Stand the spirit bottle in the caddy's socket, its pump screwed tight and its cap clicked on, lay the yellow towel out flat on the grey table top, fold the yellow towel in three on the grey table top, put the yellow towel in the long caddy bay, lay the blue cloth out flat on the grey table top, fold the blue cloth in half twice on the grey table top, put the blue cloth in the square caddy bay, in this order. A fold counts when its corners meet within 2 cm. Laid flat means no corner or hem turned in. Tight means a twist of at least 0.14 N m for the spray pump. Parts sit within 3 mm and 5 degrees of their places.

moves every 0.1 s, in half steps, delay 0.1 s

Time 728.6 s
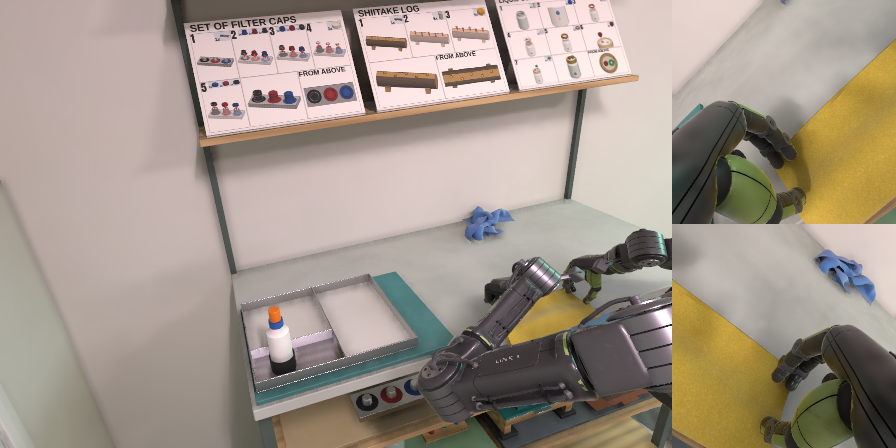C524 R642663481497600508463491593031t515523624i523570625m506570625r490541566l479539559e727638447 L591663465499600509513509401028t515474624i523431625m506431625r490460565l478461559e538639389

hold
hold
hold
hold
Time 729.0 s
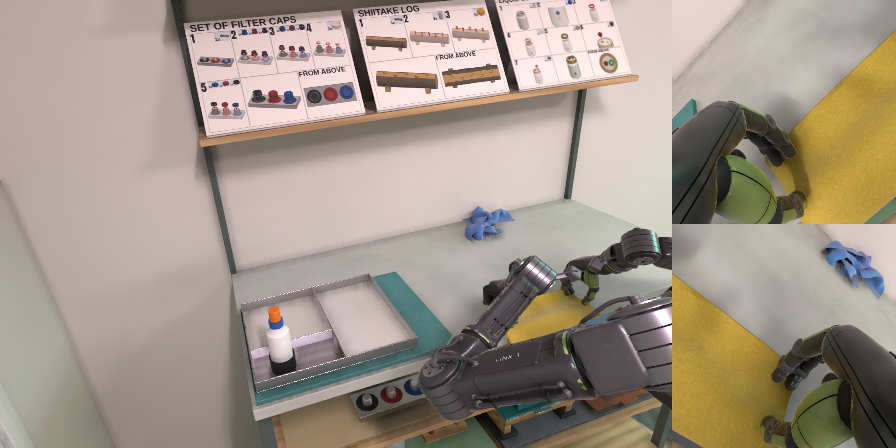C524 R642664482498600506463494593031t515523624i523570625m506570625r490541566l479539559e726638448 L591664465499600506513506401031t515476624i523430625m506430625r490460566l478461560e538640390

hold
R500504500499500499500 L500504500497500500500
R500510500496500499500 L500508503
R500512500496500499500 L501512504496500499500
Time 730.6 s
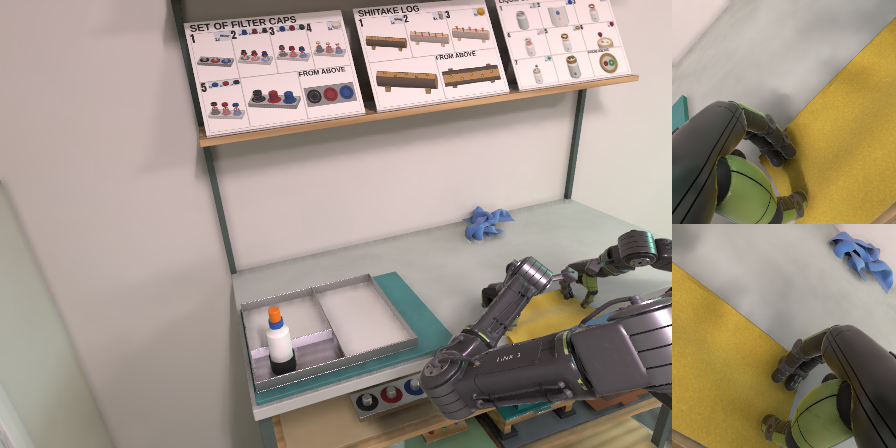C524 R642667482499600503463497593030t515525624i523569625m506570625r490540565l479539559e726638447 L591667466500600503513503401031t515476624i523430625m506430625r490460566l478461560e539640390

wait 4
R500500500 L499500501
R499500501 L499500504
R497500503 L497500508
R499500504 L496502510
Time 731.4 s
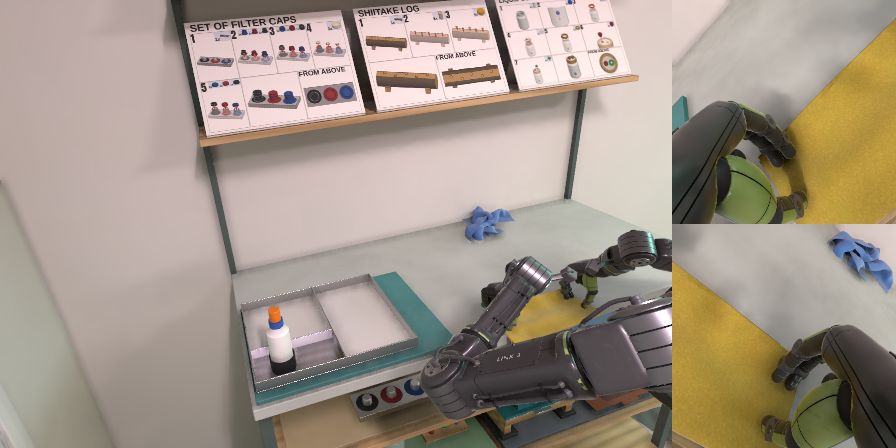C524 R642667482499600503464497593030t515524624i523569625m506570625r490540566l479539560e726638447 L590667467500600503513503401031t515476624i523430625m506431625r490460566l478461560e539640391

R499502504 L496500510t499500500
R499502504 L496500510
R499502504 L497500508
R500502503 L500500506
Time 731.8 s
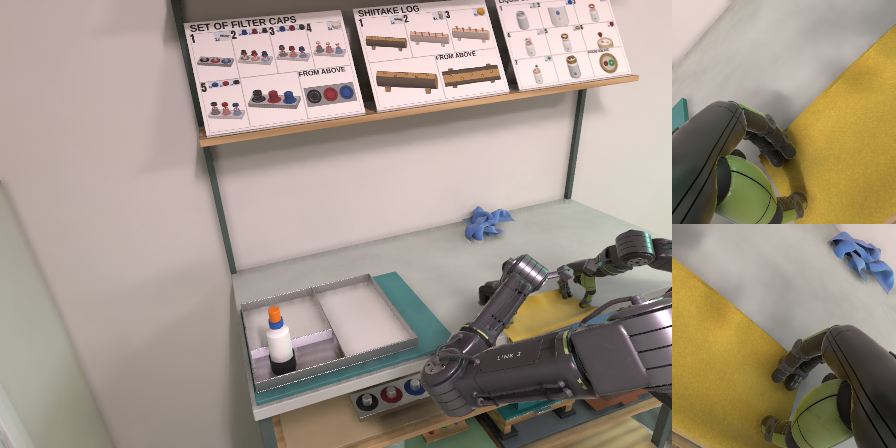C524 R641668483499600503463497593031t515524624i523569625m506570625r490540566l479539560e725638448 L589668469500600503513503401031t515476624i523430625m506430625r490460566l478461560e539640392

L500500503
Lm500499499
hold
Lm500499500
Lt501500501
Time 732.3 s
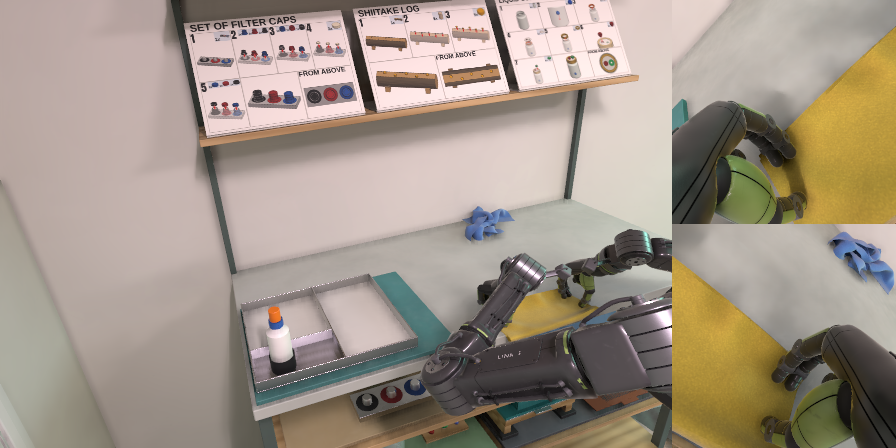C524 R641668484499600503463497593031t515524624i523569625m506570625r490540566l479539560e725638448 L589668470500600502513503401032t514476624i523430625m506430625r490460566l478461560e540640392

R500498500 L501496499m500500501
R501488499503500500500 L500486497503500500500
R503476497504500501500 L500476494506500500500
R503470492510500504500 L502470490513500502500
R503470486518500507500 L502470484520500503500t500500499
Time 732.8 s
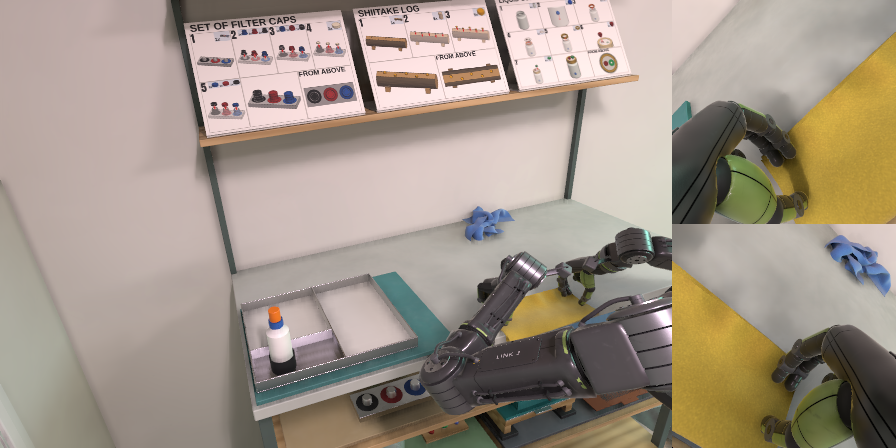C524 R641665484499600504463496593031t515524624i523569625m506570625r490540566l479539560e725638448 L589665470500600504513504401032t515476625i523430625m506430626r490460566l478461560e539639392

R505474479527500510500 L505472476527500505500
R506478475531500512500 L508476470532500505500
R508484473532500513500 L510484465535500505500
R509490472532500513500t500499500i500501500m500501500 L512492463535500505500t500501500i500499500
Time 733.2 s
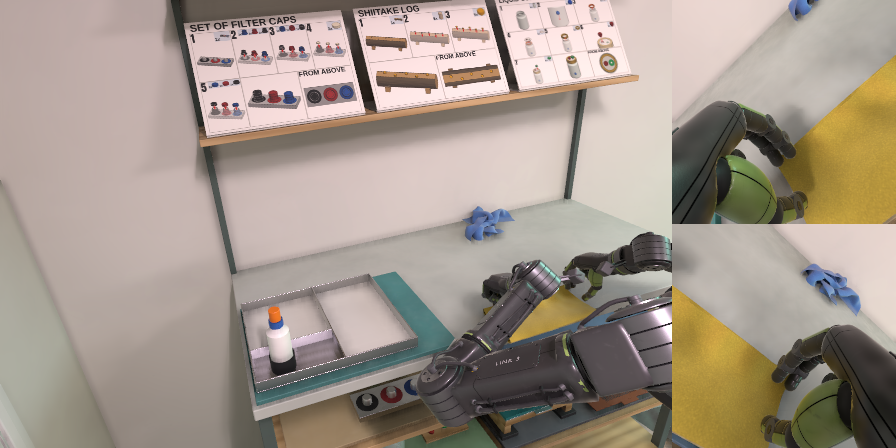C524 R642660481492597522465477591031t515524624i523570625m506570625r490540566l479539560e729639445 L590660467497597523513523404032t515476624i523430625m506430626r490460566l478461560e537640386

R509498469534500512500 L512498463534500503500
R509502466534500512500i500501500 L512500466534500503500m500499499
R510504468532500513500t500499500e529518461 L513504465535500505500e501520441
R510506468532500513500t500499500i500501500m500501500 L512506463535500505500t500501500i500499500m500499500
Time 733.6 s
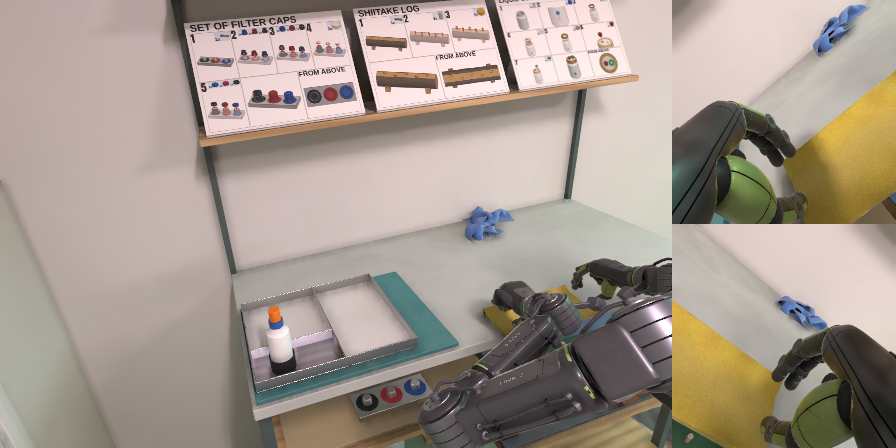C524 R643659476483588545468452582032t515523624i523570625m506571625r490540566l479539560e735644437 L592658460494588547512548413033t515477624i523429625m506430625r490460566l478461560e536645373

R509508469532500513500t500499500 L510506465535500505500
R508510470532500513500t500498500i500502500m500502500 L509508469535500505500t500502500i500498500m500498500
R509514475534500512500 L507514476535500505500m500499500
R507520479534500512500t500498500i500502500m500502500 L505522482535500505500t500502500m500498500e513514459
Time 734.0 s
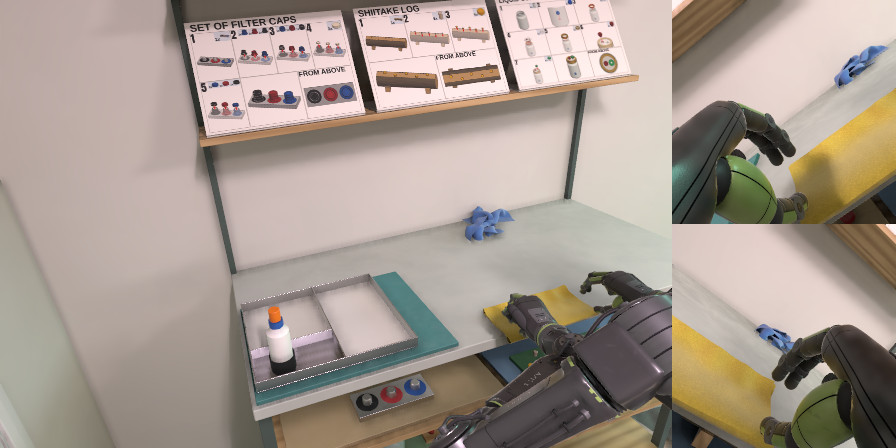C524 R645660470475573564474431568034t515522624i524572625m506572625r490540566l479539560e741648428 L594659454491572568509569428035t515478624i523428625m506428625r490460566l478461560e537649360

R504530485531500512500m500501500 L506534486532500505500
R503536489528500512500t500498500i500501500m500501500e499514479 L504540490530500505500i500499500
R503534492522500509500 L502534493524500502500t500501500m500499500
R500526494517500506500 L500526494518500502500
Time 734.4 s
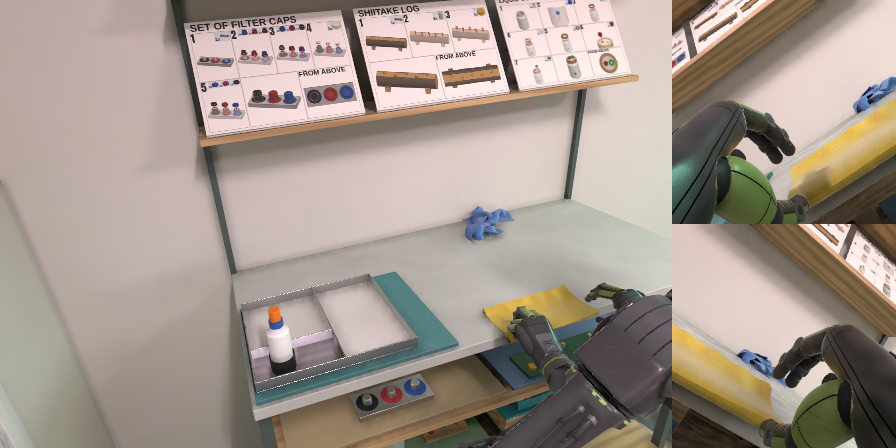C524 R646665467469554579480416550038t515520624i524574625m506574625r490540566l479539560e742651421 L595665451489554584507584447038t515480624i523427625m506426625r490460566l478461560e540653353

R500514497 L500514497
hold
hold
hold
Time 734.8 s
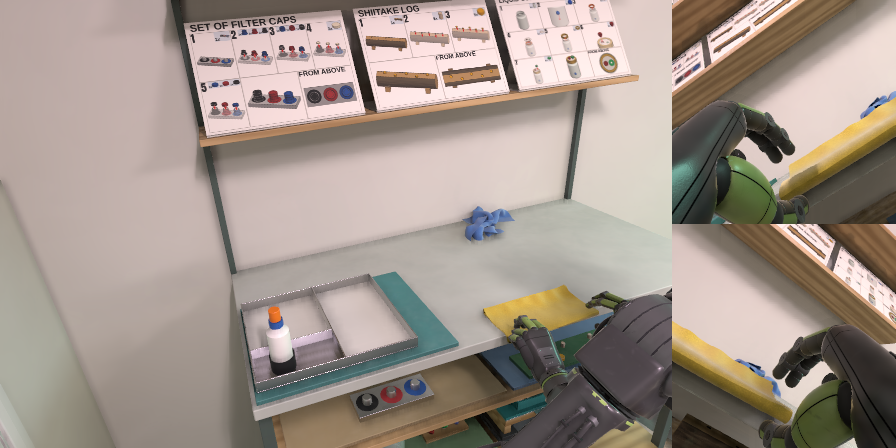C524 R646669466468547582483412543039t515519624i524574625m506574625r490540566l479539560e741653419 L596669450489547588506588454040t515480624i523426625m506426625r490460566l478461560e542654351

hold
hold
R499500501
L499498501
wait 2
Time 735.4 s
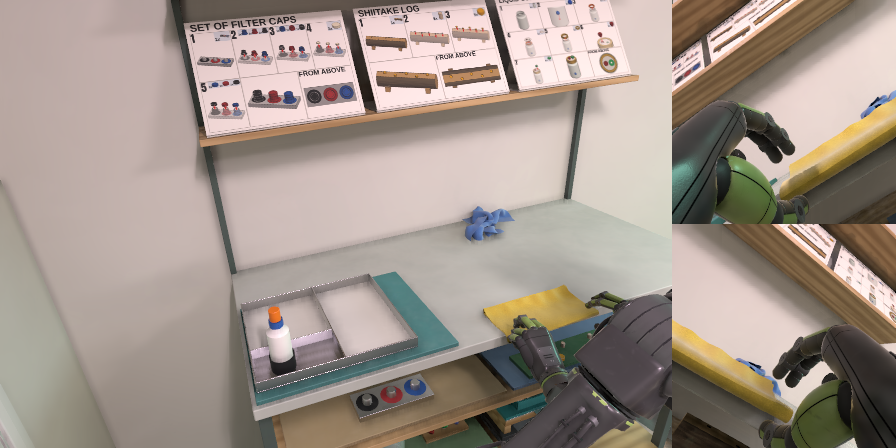C524 R646669466468547582483412544039t515519624i524574625m506574625r490540566l479539560e741653419 L595669451489547588506588454040t515480624i523426625m506426625r490460566l478461560e542654352

hold
R501500501 L500500500
R501502504 L499504504
R498504507 L498506507
R497504508 L497504508
R497504508 L497504508
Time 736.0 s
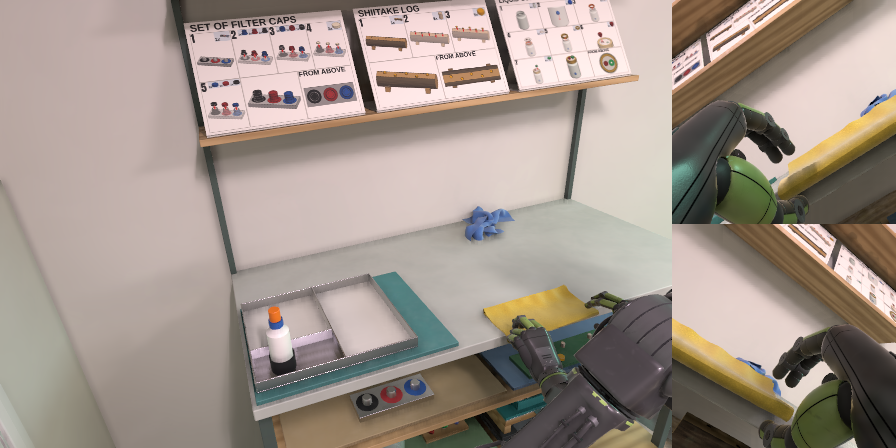C524 R646670467468547582483412544039t515519624i524574625m506574625r490540566l479539560e741653419 L595670451489547588506588454040t515480624i523426625m506426625r490460566l478461560e542654352

R498504510 L496504510
R497502511 L496504510
R497500511 L496502510
R497500511 L497500508
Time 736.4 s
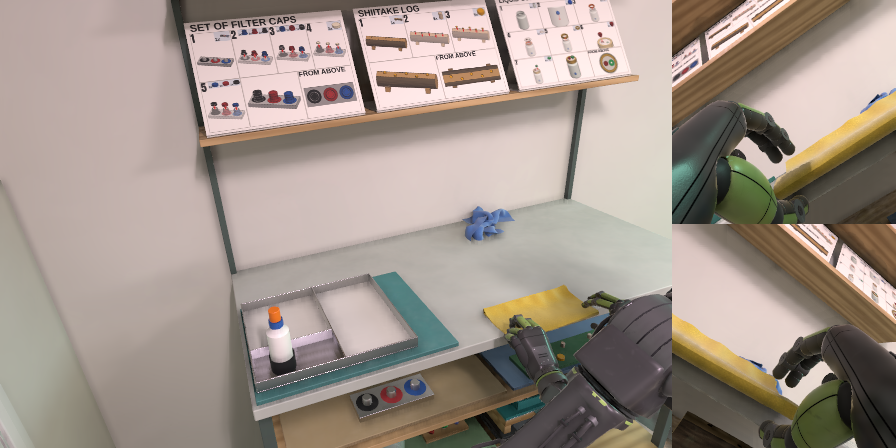C524 R645671469468547582483412543039t515519624i524574625m506574625r490540566l479539560e740653420 L594671454489547588506588454040t515480624i523426625m506426625r490460566l478461560e542654353

R497500511 L497500508
R497498511 L498500510
R497498508 L497498511
R497498508 L497498511
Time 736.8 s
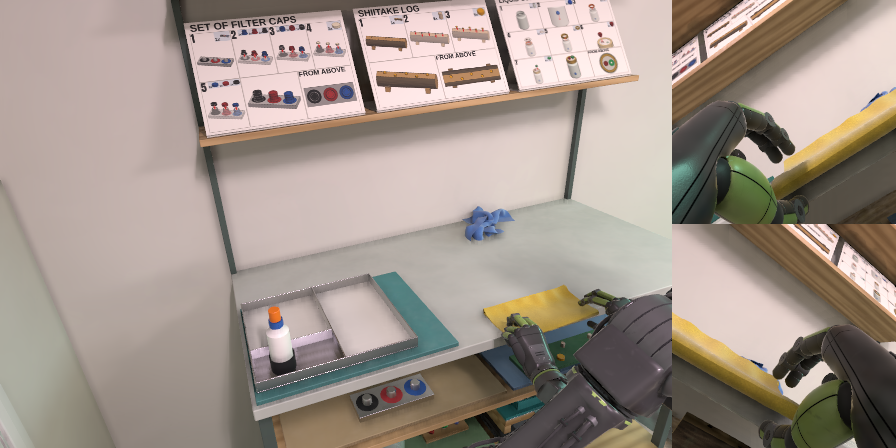C524 R645671472468547582483412544039t515519624i524574625m506574625r490540566l479539560e739653421 L593671456489547588506588454040t515480624i523426625m506426625r490460566l478461560e542655354

R496498510 L498498510
R497496508 L498496507
R500492503 L499492501
R503488497 L500488497
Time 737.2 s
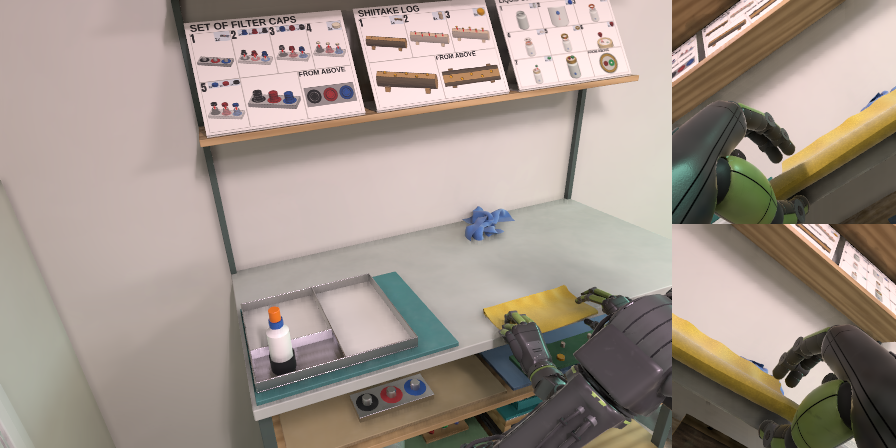C524 R644671474468547582483412544039t515519624i524574625m506574625r490540566l479539560e739653422 L593671458489547588506588454040t515480624i523426625m506426625r490460566l478461560e543655355

R503486494 L501486496
R501488496 L501488496
R501490496 L500488494
R501488496 L501488496
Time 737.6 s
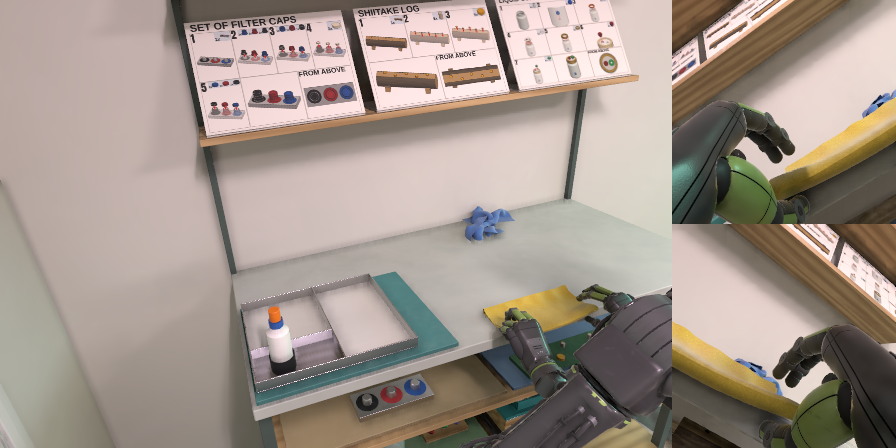C524 R644669473468547582483412544039t515519624i524574625m506574625r490540566l479539560e739653422 L593669457489547588506588454040t515480624i523426625m506426625r490460566l478461560e542654355

R501488499 L500488500
R500488503 L500488503
R499488504 L499488504
R499488504 L499490504
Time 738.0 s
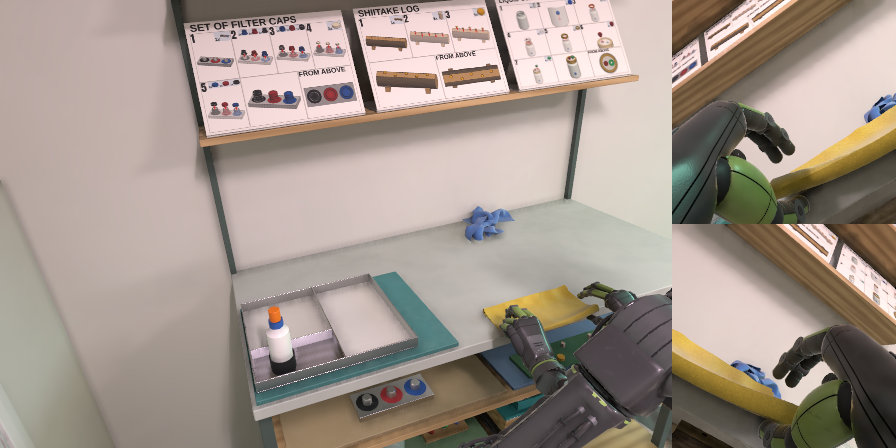C524 R644666473468547582483412544039t515519624i524574625m506574625r490540566l479539560e740652422 L593666457489547588506588454040t515480624i523426625m506426625r490460566l478461560e542654355

R497490506 L499490504
R497490506 L500488506
R497490506 L498490507
R498490507e498494513 L497490508
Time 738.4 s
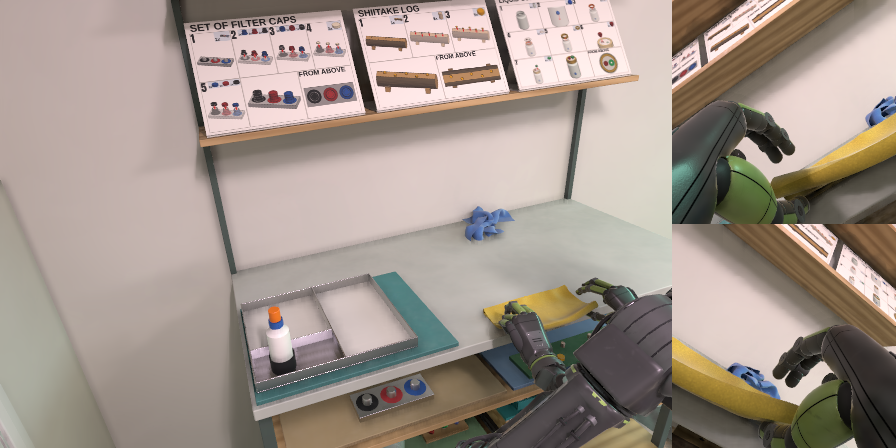C524 R644664474468547582483412544040t515519624i524574625m506574625r490540566l479539560e740652423 L593664458489547588506588453040t515480624i523426625m506426625r490460566l478461560e541654356

R497490508 L496492507
R497492508 L497492506
R497494506 L499494504e497494508
hold
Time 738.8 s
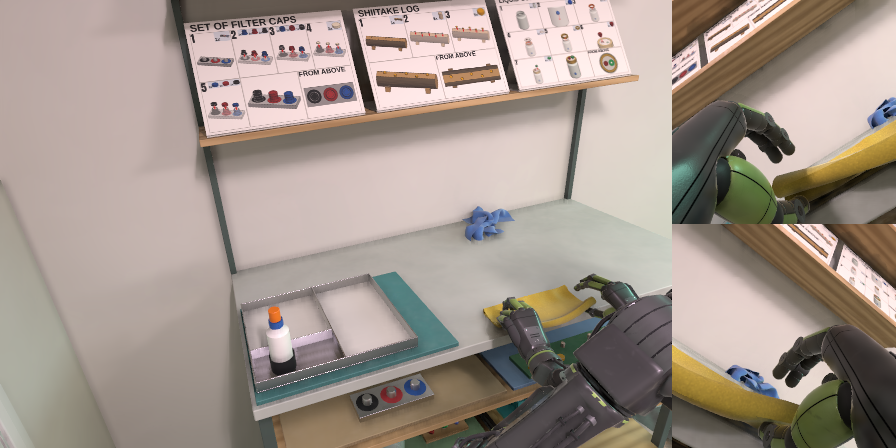C524 R643663476468547582483412544040t515519624i524574625m506574625r490540566l479539560e739651425 L592663460489547588506588454040t515480624i523426625m506426625r490460566l478461560e541653357

hold
R501500499
hold
hold
R500498503494500497500 L500498503494500500500
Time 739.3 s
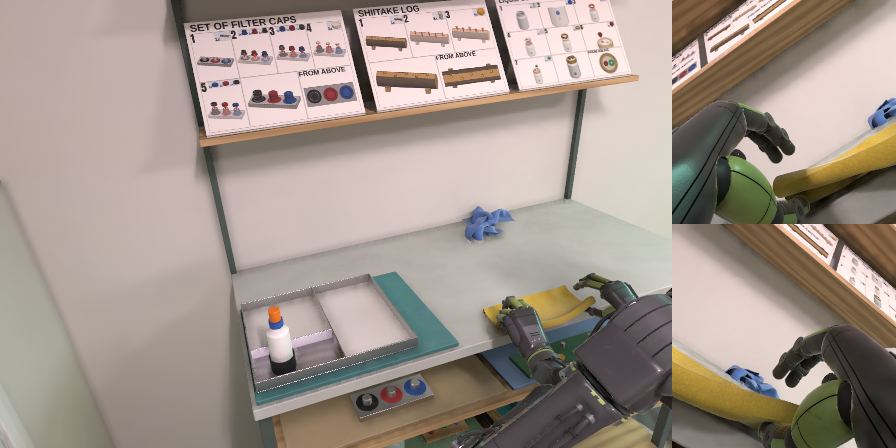C524 R643662476468547582483412544040t515519624i524574625m506574625r490540566l479539560e739651425 L592663460489547588506588454040t515480624i523426625m506426625r490460566l478461560e540653358

R497498506487500496500 L500498506487500498500
R497498508482500493500 L498496507480500497500
R496498510478500491500t500502500i500499500m500499500 L498496507475500497500t500499500
R497498511473500490500 L500498508472500497500t500495500i500502500m500502500r500500499l500500499
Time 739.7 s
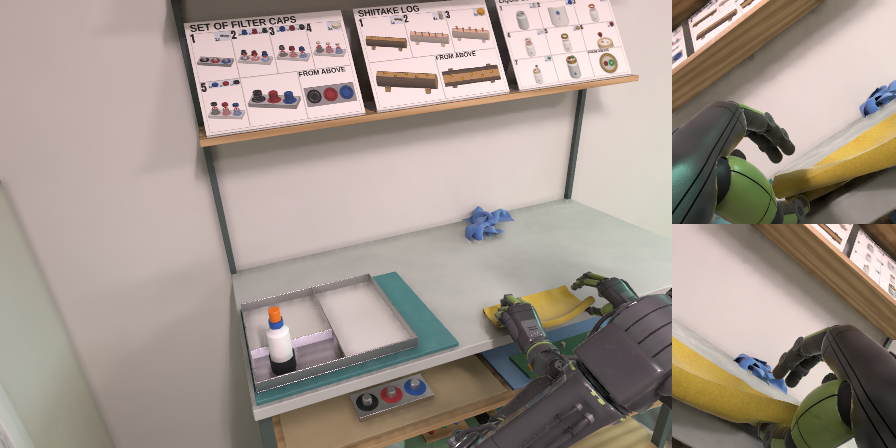C524 R643663478470557577479418553040t515519624i524574625m506574625r490540566l479539560e739650426 L592663462489557582508582444040t515480624i523426625m506426625r490460566l478461560e540652359

R497498508470500490500 L500498508469500497500t500498500r499500500l501500500
R497500508470500490500t501505499i500497499m500497499l500500499 L500500508469500497500t500494499i500502500m500503499l500500499
R497502506472500488500t500504500i500496500m500496500l501500500 L500500508469500497500t500498500i500503500m500504500r500500501l500500501
R499504504472500488500t501509498i500496499m500496499l500500499e491482531 L500502506469500497500t500494499m500503500r501500500l500501500e489484538
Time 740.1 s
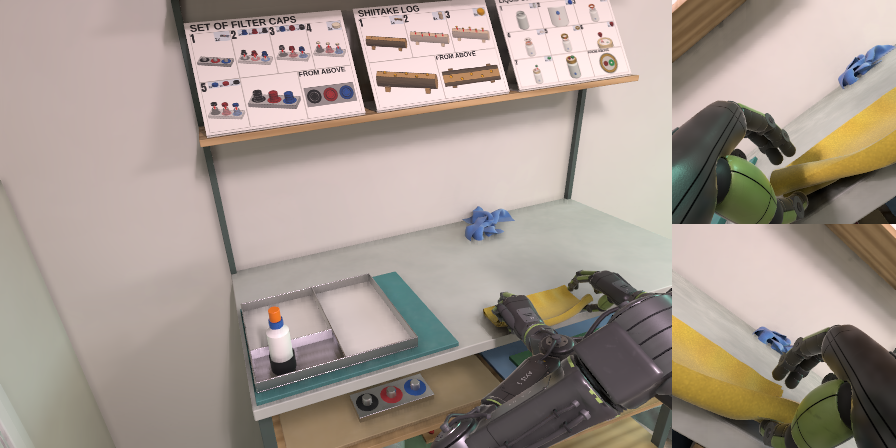C524 R642664480475574563473432569034t515523624i524571625m506572625r490540566l479539559e738648430 L592664463491574567510568427033t515476624i523428625m506428625r490460566l479461559e538650364

R501504501470500490500t500502500i500497500m500497500l500500501 L500504500470500495500t501485497i499507499m500507499r500500497l500500498
R503506497475500491500t500502500i500496500m500496500 L499508496473500495500t500498500i500504500m500504500r499500500l501500500
R503506492482500493500t499506501i500492501m500491501 L502508493480500497500t500496502i501509501m500509501r500500501l500500501
R503506489489500494500t500502500i500499500m500499500l500500499 L502504490487500498500t499503502i501508501m500503501
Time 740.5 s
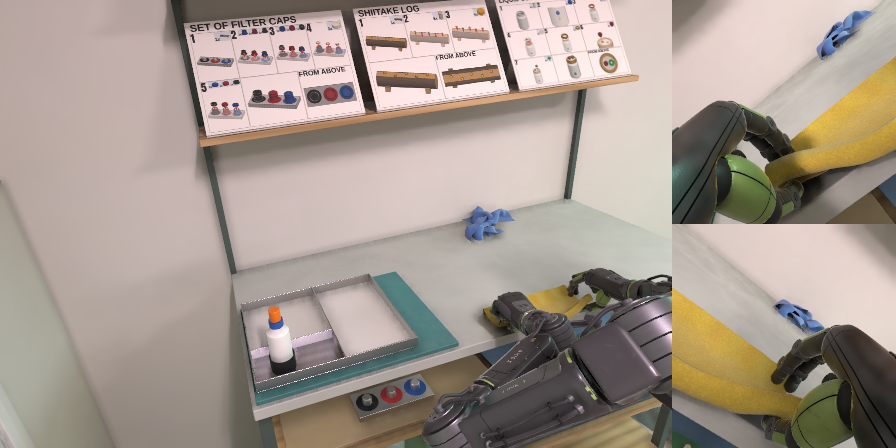C524 R642666479481586547469449580024t515527624i524567625m506567625r490540566l479539560e736644435 L591666463494586550511551415019t515468623i523434625m506435625r490460565l479461559e536647370

R503502489494500497500t501514496i499494498m500494497r500500498l500500498 L503502489t500499501i500505500m500505500
Rt503525491i498488496m499488495r500500497l501500497 Lt500494498i499504498m500504498
Rt503529488i498484495m499484494r500500497 Lt502481494i498508497m499510496r500500498l501500498
R501500499t502519491m499489496r500500497l501501497 Lt503473489i498513495m499513494r500500497
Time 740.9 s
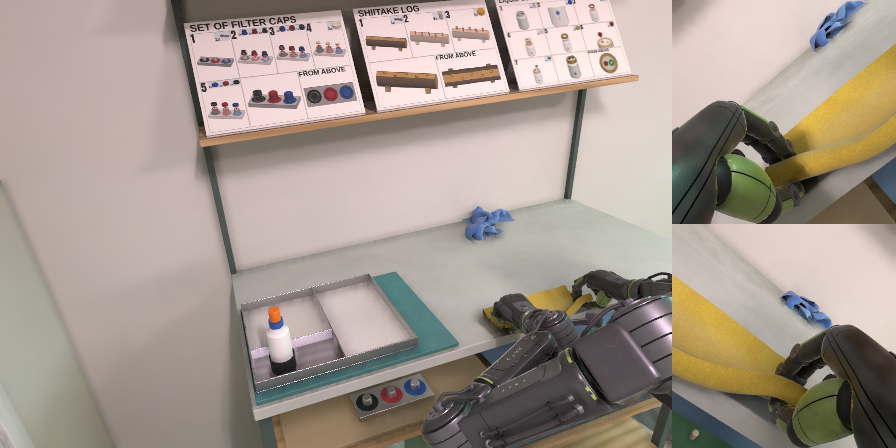C524 R643667478483588544468453582000t517543620i522558624m506557622r490540563l479539558e736644436 L592667461494588547512547413009t515465624i523442625m506441624r490460566l478461560e536647371

Rt502519491i499488496m500490496r500500497 Lm499510496l501500497
Rl500500498 L500498497t503481492i498511496r500500497l501500497
Ri498487496r500500497l500500498 Lt503484494i498509497m500507498r500500497
Rt500516493i498488496m499491496l500500498 Lt502486495m500506498r500500497l500500498
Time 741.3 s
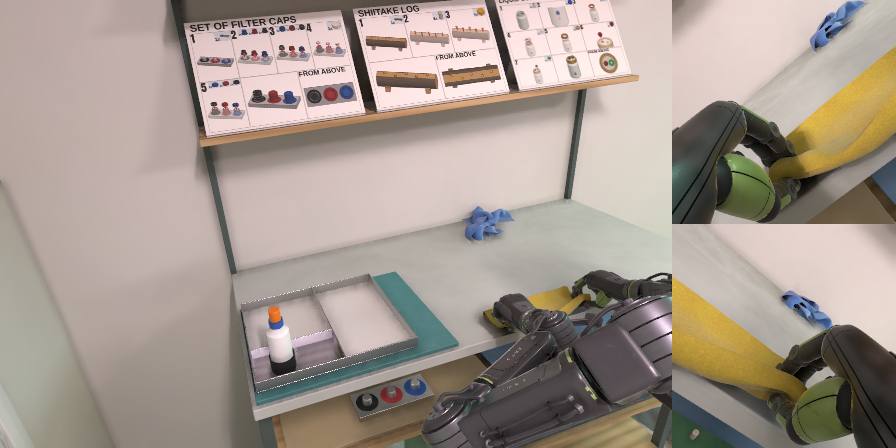C524 R643667478483588544468453582000t518544621i524558624m507556623r490540560l479540555e736644436 L592667461494588547512547413003t514461623i523442625m505444624r490460562l479461556e536647371

R500498497t499513495i498490497m499493497r500501497l500501498 L500498494t502489496i499508498m500505498r500500497l500500498
Rt499509497i499492497m499495498l500501498 Lt502492498i499506499m500503499l500500498
Rt499505499i499494498m500496499 Lt501495499i500505499m500502500r500499497l500499498
Rt498502500i499495499m500498500r500501499l500501499 Lt501496499i500504499m500501500
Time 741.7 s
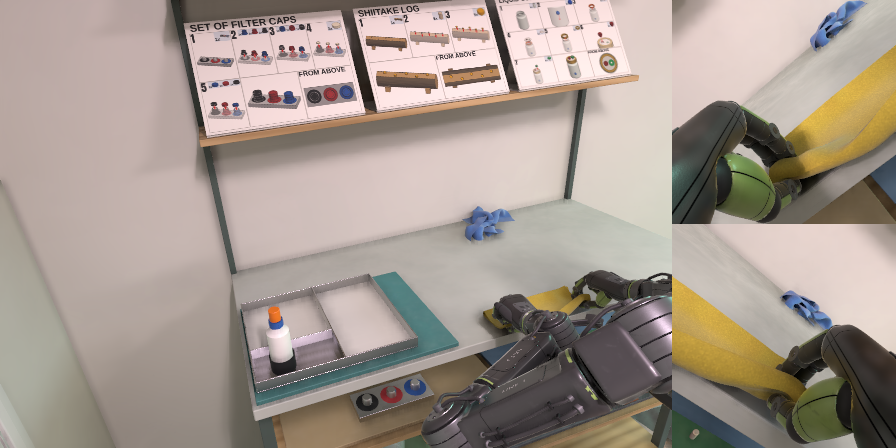C524 R643667477483588544468453582000t518543622i524558625m506556624r490541557l479541552e736644436 L592667461494588547512547413005t515463624i524443626m506444625r491460558l479461553e536647371

Rt498500500i499497499m500499500l500501499 Lt501497499i500503499r499499499l500499499
Rt498499501r499501500 Lt501498499r499499501l500499501
Rt498502499i500496499m500498499r499500502l500499502 Lt501494499i499504499m500503499r499500503l500500502
Rt500513495i499491497m500493497 Lt502483494i498509496m500508496
Rt502524488i498486495m499488494r500500501 Lt503472488i497515494m499513494r500499500
Rt503527486i497485494m499487493r500501499l501501499 Lt504468484i496517493m499515492r500499498l500499498
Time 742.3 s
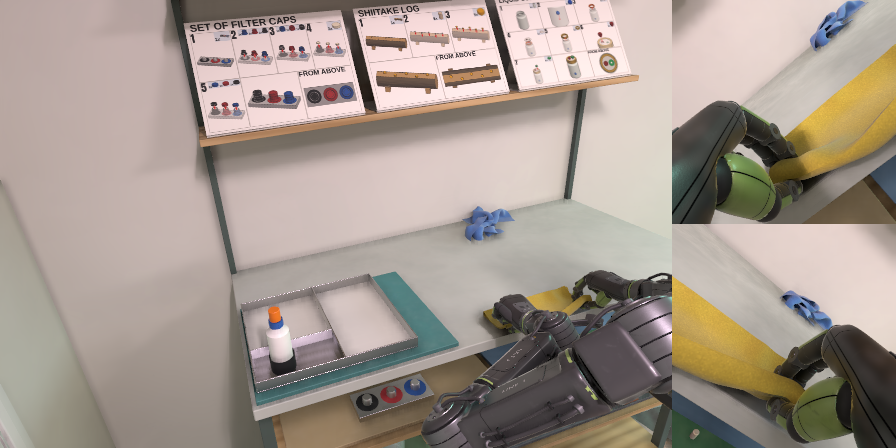C524 R643667477483588544468453582000t517541623i524556625m506555624r490542558l478541553e736644436 L592667461494588547512547413005t515463624i524443625m506444625r490459560l478460554e536647371

Rm499487493r500501498 Li496517493
Rt502527486l500501498 Lt505469484r500499498
Ri496485493m499487493 Li497518492r500499498l500499498
Rt502527486r500501499 Lt505469484
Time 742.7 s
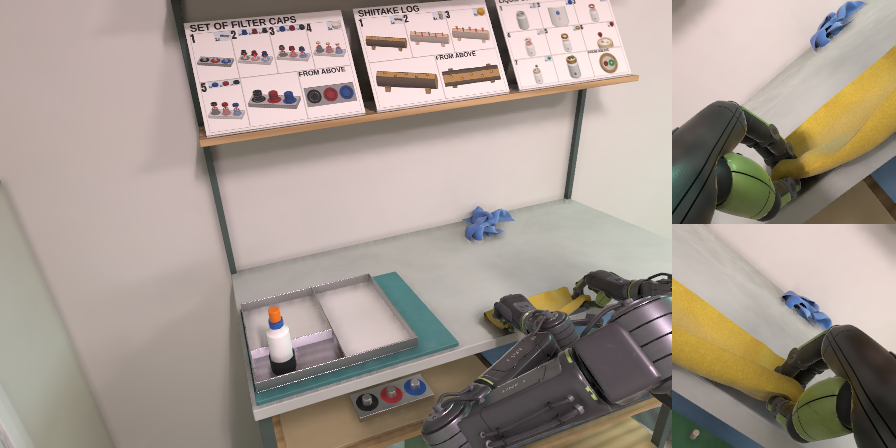C524 R643667477483588544468453582000t517542623i524555625m505553624r490543557l478542552e736644436 L592667461494588547512547413002t515461623i523443625m508445624r490458558l478459552e536647371

Ri497484493 Lm497515492
Rm503491495 Li499519492
hold
Rt503527486
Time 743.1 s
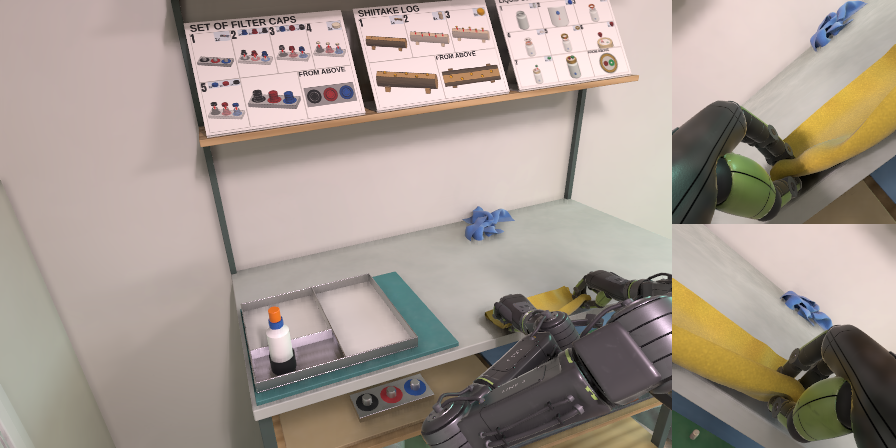C524 R643667477483588544468453582000t516542622i522556625m502551623r490543556l478542551e736644436 L592667461494588547512547413002t516461623i522444625m509446624r490457556l478458551e536647371

Rm502490494 Lt503468484
L500500500
L501500501
Rm501489494
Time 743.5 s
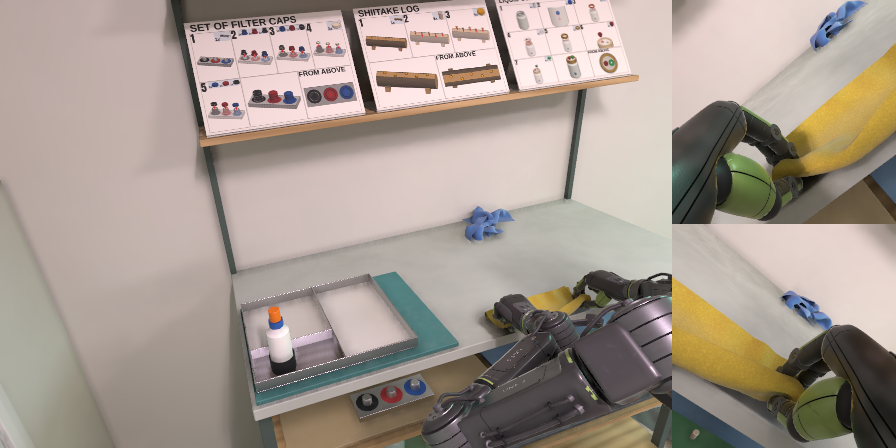C524 R643667477483588544468453582000t517543622i523556625m504551623r490543556l478542551e736644436 L592667461494588547512547413002t517461623i525444625m509445624r490457556l478458551e536647371

hold
Rt502527486
Rt501528485i497482492
Rm497488493
R500490500 L499490501
